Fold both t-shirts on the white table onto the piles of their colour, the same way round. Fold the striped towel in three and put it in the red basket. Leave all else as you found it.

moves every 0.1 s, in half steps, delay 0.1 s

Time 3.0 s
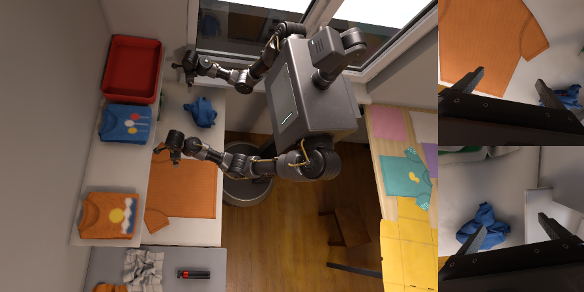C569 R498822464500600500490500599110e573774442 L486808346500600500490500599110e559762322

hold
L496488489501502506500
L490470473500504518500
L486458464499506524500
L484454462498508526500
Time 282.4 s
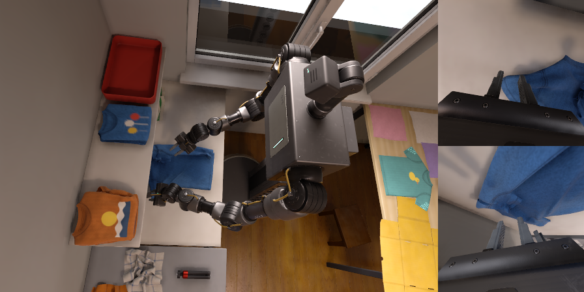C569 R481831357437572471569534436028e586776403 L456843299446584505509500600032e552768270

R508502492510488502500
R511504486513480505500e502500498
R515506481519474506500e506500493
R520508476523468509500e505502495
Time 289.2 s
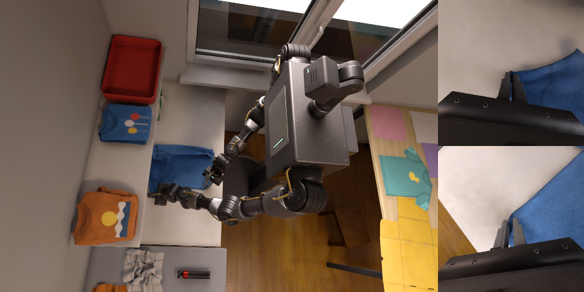C569 R529853314469583453417500556011e592776394 L456853301446584505508500600005e549767275

R499504504500500500500
hold
R500504502 L500502502500500500490
hold
hold
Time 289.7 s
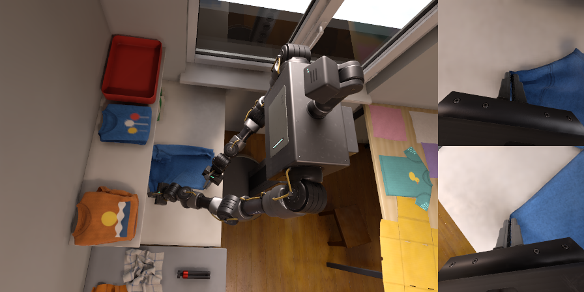C569 R528853314469583453417500556004e591776395 L456853302446584504508500600005e549767276

hold
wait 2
R499490504 L499480504500504500500
R501478506500502502500 L500458508502508502500e518506467
R500474508497502503500 L501450515501510504500
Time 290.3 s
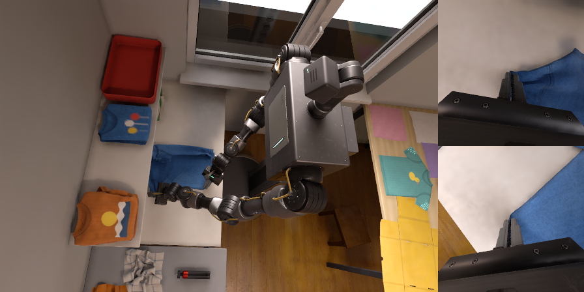C569 R528852314469583453417500556004e592776395 L456851302446584505510500600004e550768275

R502478511 L503452523501510504500
R501480515498502502500 L503458533501510504500
R500482518496502501500 L501462539501510504500
R501484523 L500464547501510504500
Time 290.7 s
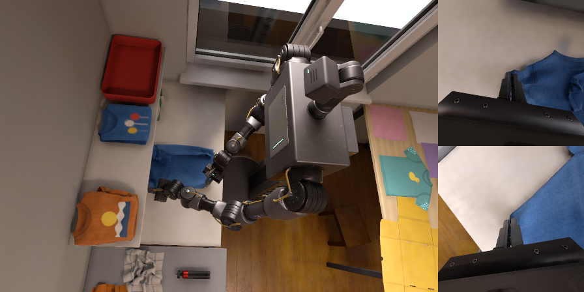C569 R529847317467581452418500557004e595777399 L457841307444582510517500599004e553769270

R503486523497500503500 L501468551501508504500
R504488526497500503500 L502472556502508502500
R502490527497502503500 L503474560503510503500
R502492529496502501500 L504480564503510505500
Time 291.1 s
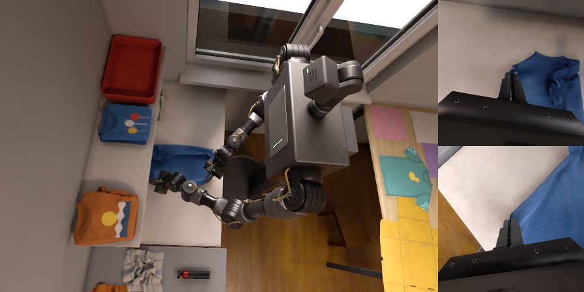C569 R529844322465580451418500557004e598777404 L457834317443581514523500597004e554769272

R501496531496502501500 L503486566501510504500
R504498530 L503492566501510504500
R502500529497500503500 L504498564501510504500
R502504529 L504504562501510504500
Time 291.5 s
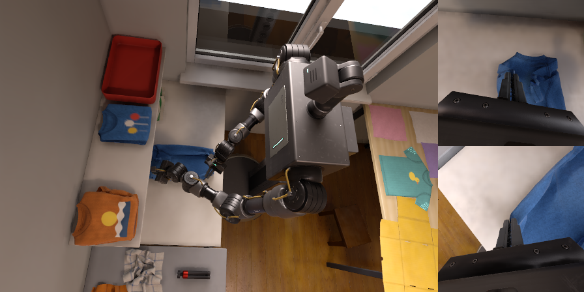C569 R530843328464578449419500559004e601777410 L458831332441579520530499595004e552769278

R502506529498502502500 L504508562501510504500
R503508525498502502500 L504514556502508502500
R503512525497502503500 L503518552502510502500
R503514523 L504524548501510504500
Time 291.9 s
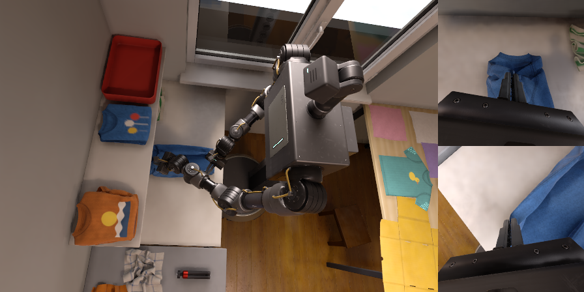C569 R530844334462577448419500559004e603777415 L459833344441577524537499593004e550768286

R502514519496500501500 L503528542501510504500
R500516516496500501500 L502532535501510504500
R501518513498502502500 L502536527502510502500
R502520509497502503500 L502540519502510502500
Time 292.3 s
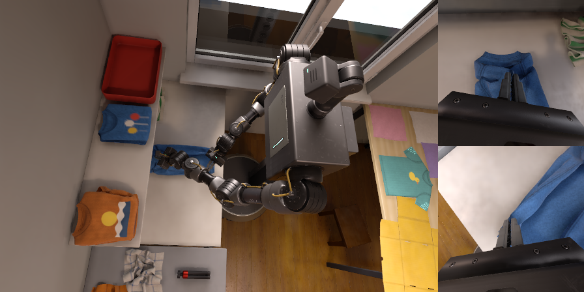C569 R530847339460575446420500560004e604776418 L459839354440575529544500590004e547765294

R501518504 L502536511501508504500
R500512502 L501522504
L502508500500502500500
hold
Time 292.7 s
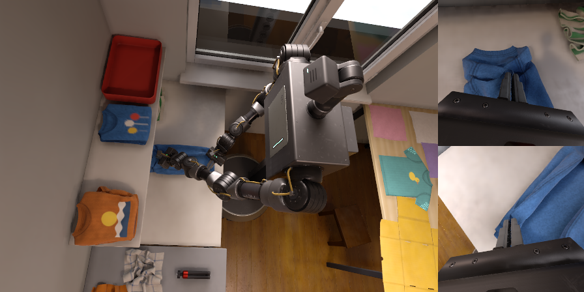C569 R530850340459573446420500560004e604776418 L459846357440573533548500588004e544762300

hold
L500500500
hold
R500500500500500500522 L500500502500500500522
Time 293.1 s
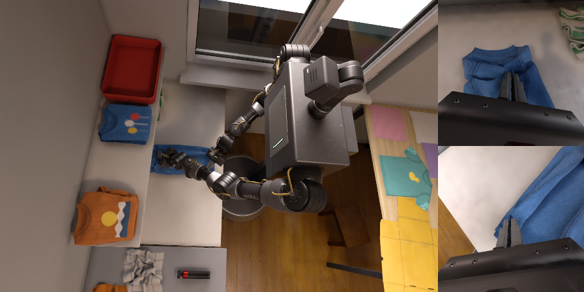C569 R530851340459573446420500560004e603776418 L459846356441574533549500587004e544762300

hold
hold
hold
hold
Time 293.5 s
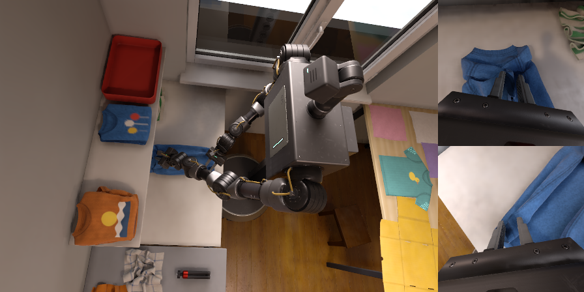C569 R530851340459573446420500560026e603776418 L459846357441574533548500587026e544762301

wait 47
R502488502 L500490498
R503470503 L503472497502500502500
R503456505 L508460494
R505452505 L512456490502500502500e524522450
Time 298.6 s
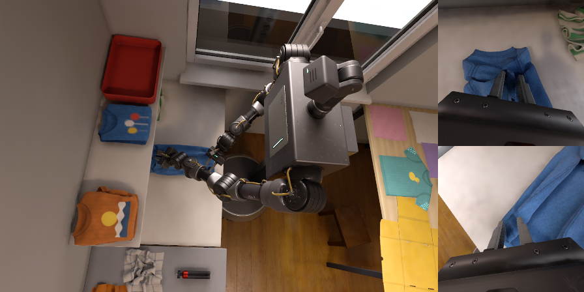C569 R531848340459573446420500560026e605776419 L459843356440573533549500587026e546763297

R506460512500502500500 L518462486500502500500
R503474521502504498500 L525474481498504498500
R501484523503504497500 L523484481498504498500
hold
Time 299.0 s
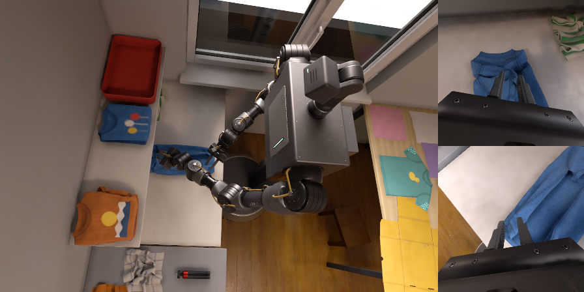C569 R532839343458574447421500561026e608775423 L463835353441573534550500587026e551768287

hold
R500500500
L500500500
R501496513500502500518 L515496489500502498518
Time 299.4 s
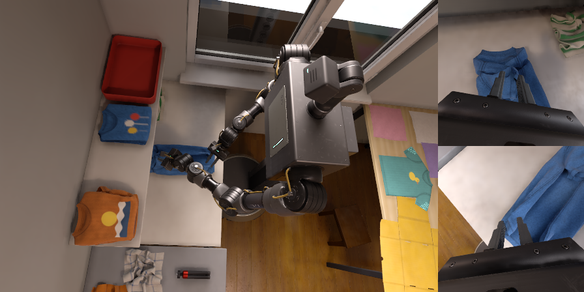C569 R532838344459575448422500562026e608775424 L465835352441574534550500586026e552769285

R504490536502504498500 L537490471498504498500
R506488555505504497500 L557488455497504495500
R505488561505506497500 L569488450497506495500
R506492557505506497500 L573490451497506495500
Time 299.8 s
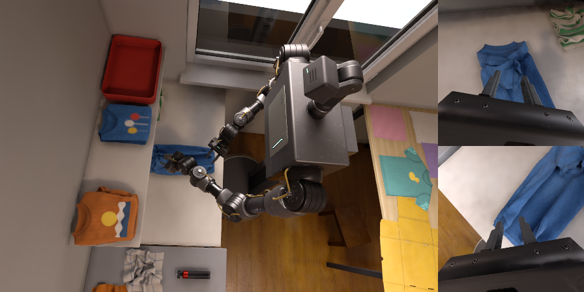C569 R532837351459576450423500564041e610774429 L472833347444575534552500585044e558771277

R504496548505506497500 L576494454497506495500
R501500539503506497500 L578496462497506495500
R502500529503504497500 L576498472497506495500
R501502523503504497500 L573500484497506495500
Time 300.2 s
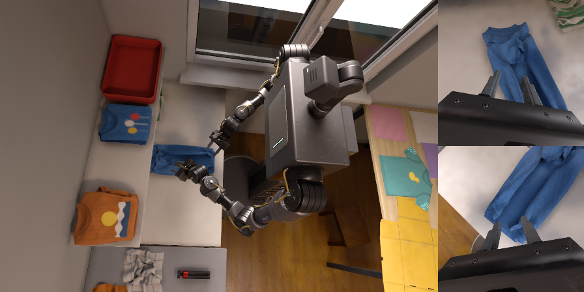C569 R533836362458579454426500567044e613772435 L488831337448578535556500583044e570774263

R502504519502504498500 L571504493497508497500e536500467
R502506517502504498500 L572508500498510498500
R500506516502504498500 L574512500498512498500
R500506516503504497500 L578516499498512498500
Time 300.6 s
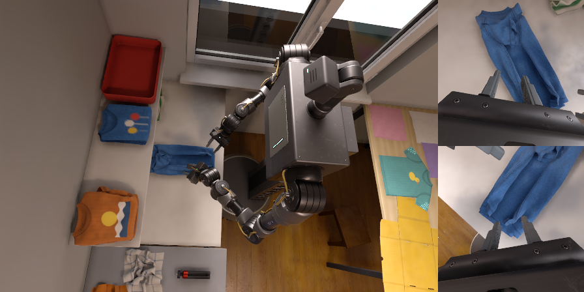C569 R534836366458580457428500569044e614771437 L504832335452580536561500579044e579774256

R501508515503504497500 L578518501497512497500
R501508513502504498500 L573520502497510495500
R501506513502504498500 L567518503499510496500
R499506512502504498500 L561518501498512498500
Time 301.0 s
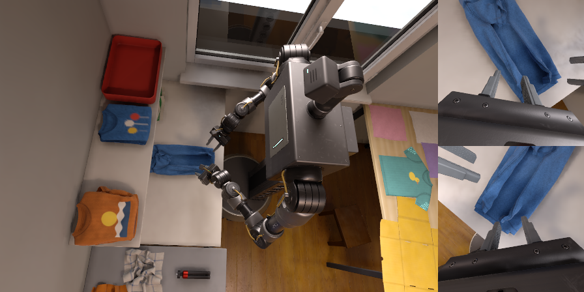C569 R534838369459582460430500571044e614771438 L520835335457582539567500574044e588773252

R500504508502504498500 L553514500497512497500
R501504504 L539510501498508498500
L516504500500504500500
R500500502
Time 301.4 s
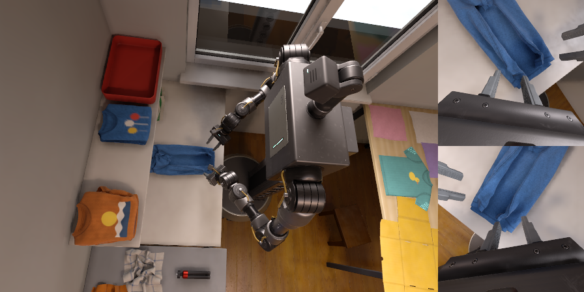C569 R534839371459583462432500573044e615771438 L531838335462583541573500569044e593772249

hold
R500500500500500498500
L500500500
hold
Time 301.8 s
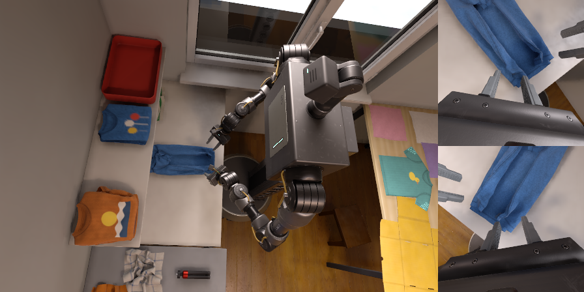C569 R534839371459583462432500573044e615771438 L532839335462583541573500568044e593772249

R503508497502494500500 L505508505498506500500
R508522490504484501500 L513522515496516501500
R514534485506476501500 L518534522494524501500
R514538483508474502500 L518540522491526502500
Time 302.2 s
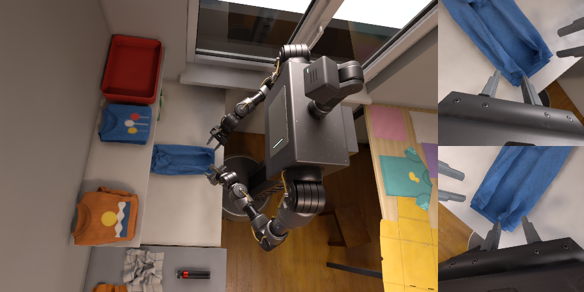C569 R535841370461583461428499570044e613771438 L533841336464583541577501564044e592773250

R512538484506480501500 L514538518494520501500
R507534489502490500500 L510532510498510500500
R506530493 L506528508
R503524495 L507526506
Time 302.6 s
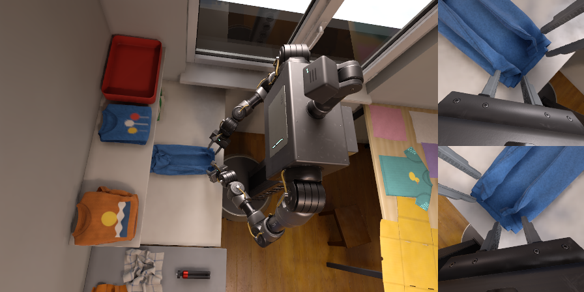C569 R537849367466585459419496559044e609772437 L536849340469585543585504553044e588774253

R503516497 L503518503
R500508498
L500502500
hold
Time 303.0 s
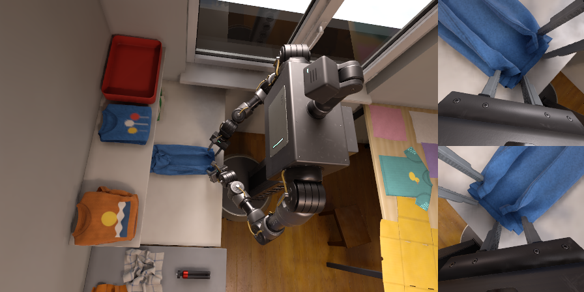C569 R538853366466585459419496558044e609773435 L537853341469585543585504552044e588774255

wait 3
R498500502500500500490 L496500499500500500490
R495500503 L495500497
hold
R500500502500500500497 L498500500500500500497
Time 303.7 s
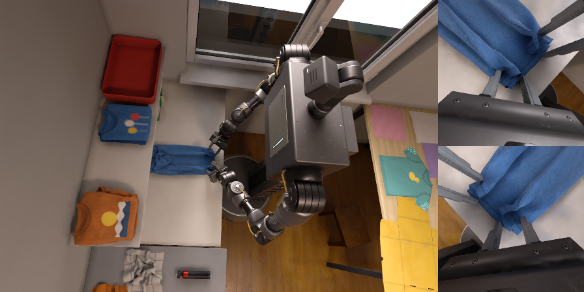C569 R537853367466585459419495559034e608773435 L536853341469585543585504552035e588774255

hold
hold
hold
hold
R496500501500500500490 L497500497500500500490
